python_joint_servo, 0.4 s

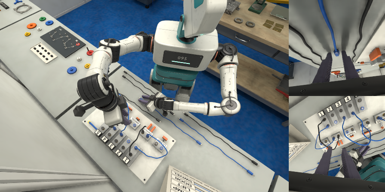R joints 121 20 -96 37 -61 116 89, 544 -205 1206, -9 20 -98, -90 -44 0, 28. L joints 79 8 -104 97 -66 35 -50, 264 -200 870, -38 -67 -64, 87 -49 0, 28. Torso joints 351. Base. Camera 737 -93 1767, -48 -9 -87, -19 98 0
right.servo_j([2.107, 0.343, -1.684, 0.651, -1.069, 2.023, 1.560])
right.gripper.move(0.028)
left.servo_j([1.378, 0.137, -1.815, 1.693, -1.144, 0.615, -0.874])
left.gripper.move(0.028)
torso.move(0.351)
base.move(0.000, 0.000, 0.000)

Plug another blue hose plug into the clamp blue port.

right.servo_j([2.106, 0.342, -1.684, 0.649, -1.069, 2.024, 1.559])
left.servo_j([1.369, 0.136, -1.820, 1.689, -1.150, 0.609, -0.880])
left.gripper.move(0.000)
